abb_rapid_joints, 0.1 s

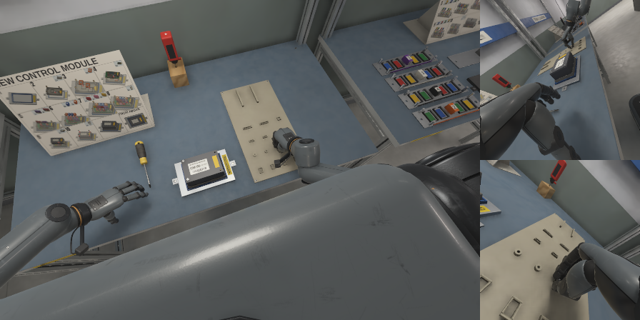R joints -11 51 -44 95 -27 -30 84, 420 -299 884, 10 -4 -99, 99 -2 10, 2, tips 17 37 124, 24 54 124, 6 55 125, -13 40 64. L joints -4 71 -40 107 104 -25 -69, 371 280 921, 7 -12 -99, -47 87 -14, 96, tips 17 16 120, 29 -109 121, 6 -110 123, -18 -110 119. Torso joints 907. Base. Head -20 66. Camera 104 -19 1638, 38 -14 -91, -35 -94 0
T_ROB_R: MoveAbsJ [-11.1,51.4,-44.4,95.1,-26.6,-30.5,83.5], vmax, fine, tool0;
T_ROB_R: g_MoveTo 1.5;
T_ROB_R: Set_thumb [16.9,36.8,123.5];
T_ROB_R: Set_index [24.2,54.4,124.3];
T_ROB_R: Set_middle [5.6,55.1,124.9];
T_ROB_R: Set_ring [-13.1,40.0,63.9];
T_ROB_L: MoveAbsJ [-4.3,70.5,-39.8,107.3,103.6,-25.2,-68.7], vmax, fine, tool0;
T_ROB_L: g_MoveTo 96.0;
T_ROB_L: Set_thumb [17.5,15.8,120.3];
T_ROB_L: Set_index [29.4,-109.0,121.3];
T_ROB_L: Set_middle [5.6,-110.4,123.2];
T_ROB_L: Set_ring [-18.3,-109.7,119.3];
Set_torso [906.8];
Set_base [0.0,0.0,0.0];
Set_head [-20.2,66.2];

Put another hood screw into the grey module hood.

T_ROB_R: MoveAbsJ [-11.2,51.0,-44.2,94.2,-27.0,-30.0,83.7], vmax, fine, tool0;
T_ROB_R: g_MoveTo 0.4;
T_ROB_R: Set_thumb [17.5,41.5,122.2];
T_ROB_R: Set_index [24.5,52.9,124.6];
T_ROB_R: Set_middle [5.6,51.4,123.8];
T_ROB_R: Set_ring [-13.1,40.0,61.8];
T_ROB_L: MoveAbsJ [-4.1,70.5,-40.0,107.3,103.3,-25.3,-68.3], vmax, fine, tool0;
T_ROB_L: Set_thumb [17.5,15.4,120.3];
T_ROB_L: Set_index [29.0,-109.1,121.3];
T_ROB_L: Set_middle [5.6,-110.6,123.2];
T_ROB_L: Set_ring [-18.5,-109.7,119.2];
